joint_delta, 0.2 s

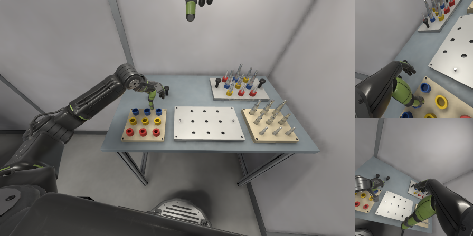R joints 140 7 -88 76 -79 97 -110, 424 43 495, 0 0 -100, 100 0 0, 96, tips 15 -12 123, 21 106 124, 4 106 125, -13 107 122, -28 104 102. L joints 53 45 -47 105 50 -76 29, 540 197 107, 0 -1 -100, -96 28 0, 72, tips 15 -3 124, 24 -88 126, 6 -91 125, -10 -40 66, -22 -39 60. Torso joints 437. Base. Camera 98 16 551, 62 11 -77, 18 -98 0

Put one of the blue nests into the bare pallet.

Rt500500500 L464502492490479547484483t500491500i500505500m500507500r500500500l500500500 B500500500
